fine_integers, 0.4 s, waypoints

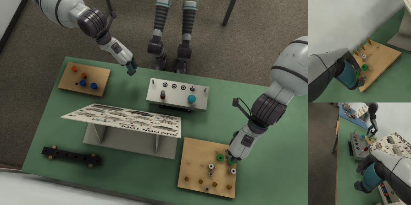R 576 -148 899, 0 0 -100, 53 85 0, 32, tips 21 32 153, 34 84 155, 9 85 154. L 865 356 869, 0 0 -100, -97 24 0, 11, tips 21 -35 153, 24 -80 155, 9 -54 93. Base. Camera 1052 104 1772, -35 -10 -93, -19 98 -3
57597,-14758,89923,-8623,-30203,22,3212,2110,3198,15347,3361,8419,15484,904,8481,15398,86506,35647,86924,-19341,24749,-50,1140,2128,-3549,15335,2359,-8019,15495,861,-5440,9279,0,0,0

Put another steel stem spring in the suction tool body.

57610,-14762,89909,-8623,-30200,22,3237,2126,3205,15349,3363,8414,15487,906,8476,15402,86293,35735,83924,-19344,24750,-52,1130,2146,-3580,15372,2357,-8006,15495,859,-5456,9208,4,1,0
